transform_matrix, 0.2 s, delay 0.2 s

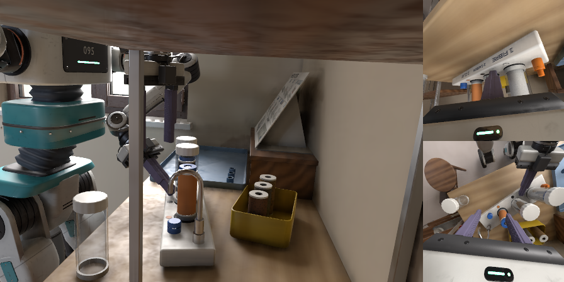R 431 -178 229, 0 0 -100, 41 91 1, 72. L 416 -32 57, 76 -24 -61, 30 95 -1, 0. Base. Camera 707 -806 381, -23 95 -21, 97 24 5
right matrix: -0.914 0.406 0.004 0.431 0.406 0.914 0.005 -0.178 -0.002 0.006 -1.000 0.229; gripper: 0.072
left matrix: -0.580 0.301 0.757 0.416 0.179 0.954 -0.242 -0.032 -0.795 -0.005 -0.607 0.057; gripper: 0.000
base: 0.000 0.000 0.000

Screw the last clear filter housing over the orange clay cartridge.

right matrix: -0.993 0.121 0.000 0.415 0.121 0.993 0.003 -0.222 0.000 0.003 -1.000 0.228
left matrix: -0.587 0.299 0.752 0.416 0.181 0.954 -0.238 -0.031 -0.789 -0.004 -0.615 0.054
